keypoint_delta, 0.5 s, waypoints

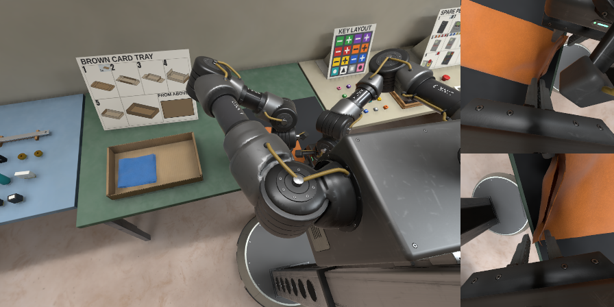R 356 809 378, -4 100 1, -24 -2 97, 29. L 241 760 390, 24 97 10, 24 3 -97, 3. Base. Camera 1606, 4 88 48, 100 -4 0

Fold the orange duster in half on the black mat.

R500504506495500516502500489 L500500500501499497498499505 B500500500
